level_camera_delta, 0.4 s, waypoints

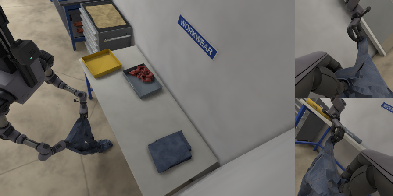R -475 1675 584, 24 93 28, 61 -37 70, 0, tips 12 42 123, 21 50 126, 5 57 124, -11 50 122, -29 50 109. L -379 1673 866, 6 93 -36, -15 37 92, 0, tips 12 -50 122, 22 -64 125, 5 -65 126, -12 -57 121, -30 -58 109. Base. Camera 2415, 13 81 57, 99 -16 0

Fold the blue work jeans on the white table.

R500458499500500500500t508532482i498478489m500495497r500499499l500500500 L500459501500500500500t507472483i498520492m500512495r500500500l500499500 B500500500
